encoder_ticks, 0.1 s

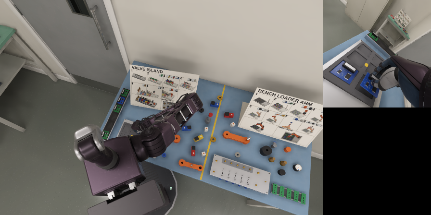R joints 51 59 -113 128 2 -44 62, 284 -121 874, -5 -5 -100, 71 70 -6, 8, tips 12 30 104, 19 50 106, 5 50 105, -9 35 47, -18 36 43. Torso joints 802. Base. Camera -136 -143 2076, 39 -13 -91, -39 -92 -3
2632,2719,765,3507,2071,1546,2757,8,12,30,104,19,50,106,5,50,105,-9,35,47,-18,36,43,802,0,0,2048

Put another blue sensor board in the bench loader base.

2612,2723,766,3496,2049,1558,2764,0,13,41,100,19,43,103,5,45,103,-9,35,47,-18,36,43,802,0,0,2048
